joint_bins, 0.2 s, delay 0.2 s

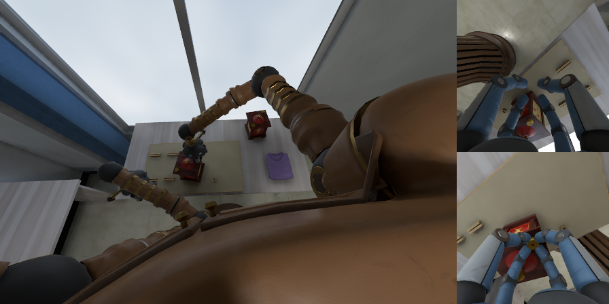R joints 16 73 -123 93 68 -59 -86, 549 22 942, 0 0 -100, -99 10 0, 20, tips 0 -20 177, 20 -1 177, 1 20 177, -19 1 178. L joints -87 26 121 123 -22 -108 -151, 431 340 997, 0 0 -100, 29 96 0, 36, tips 0 27 178, 28 0 179, 0 -28 179, -27 0 179. Torso joints 626. Camera 95 -22 1849, 41 -15 -90, -35 -94 0

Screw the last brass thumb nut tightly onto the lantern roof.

132 121 135 128 122 120 174 6 128 128 128 129 129 128 128 128 128 128 127 128 128 128 128 128 128 128 128 46 128 128 128 128 128 128 128 128 128 128 128 128 128
